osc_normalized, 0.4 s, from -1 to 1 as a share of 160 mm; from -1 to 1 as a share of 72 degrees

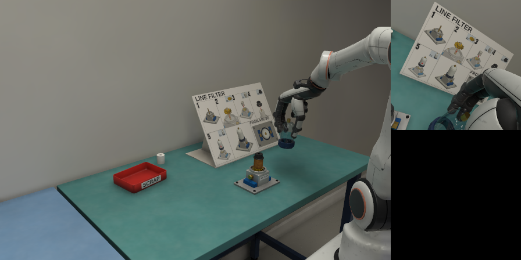R 496 -244 183, 4 1 -100, 96 -29 4, 40, tips 22 36 176, 34 98 178, 9 97 177, -15 61 79, -31 59 73. Base. Camera -217 821 614, 71 -62 -33, -66 -76 0

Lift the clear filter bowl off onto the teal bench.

[-0.029, -0.117, -0.147, 0.001, 0.003, -0.244, 0.62, 0.000, 0.000, 0.000, -0.003, -0.008, -0.001, 0.003, -0.007, -0.001, 0.000, 0.000, 0.000, 0.000, 0.000, 0.000, 0.000, 0.000, 0.000]
